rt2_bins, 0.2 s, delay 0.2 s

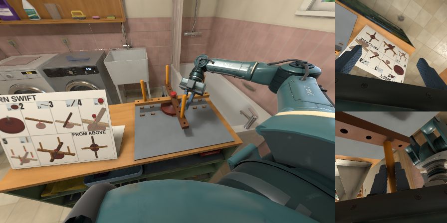R 410 -302 156, -32 63 -71, -89 -45 0, 16. L 354 220 491, 0 0 -100, 0 100 0, 110. Base. Head -29 43. Camera 101 -40 495, 63 -36 -69, -49 -87 0

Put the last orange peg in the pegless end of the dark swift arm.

0 128 129 128 128 128 128 238 128 128 128 128 128 128 0 128 128 128 128 128
